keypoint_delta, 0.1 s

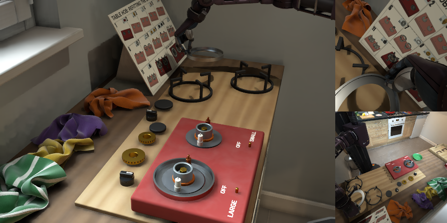R 70 468 1279, 22 97 -5, -95 22 21, 0, tips 13 33 104, 20 43 105, 7 43 105, -9 35 47, -18 35 43. Base. Camera 586, 0 49 87, 100 0 0

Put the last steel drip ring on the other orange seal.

R496495467503499500503500499t502523488i497489495m496489494r500500500l500500500 B500500500
